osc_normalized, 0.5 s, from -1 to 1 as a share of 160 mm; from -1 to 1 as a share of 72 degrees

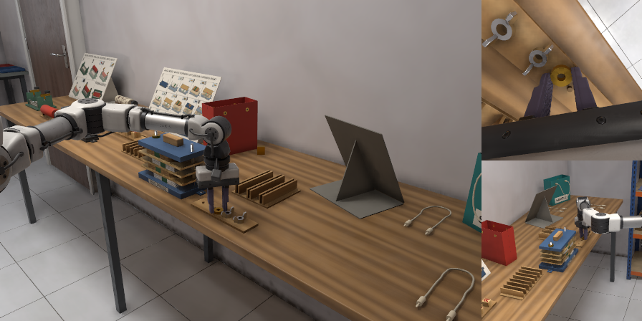R 730 -204 23, -1 0 -100, -79 61 1, 27. Base. Camera -11 -850 550, 74 56 -37, 60 -80 -1

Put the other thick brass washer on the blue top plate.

[0.000, 0.007, 0.088, 0.000, 0.000, 0.000, 1.00, 0.000, 0.000, 0.000]
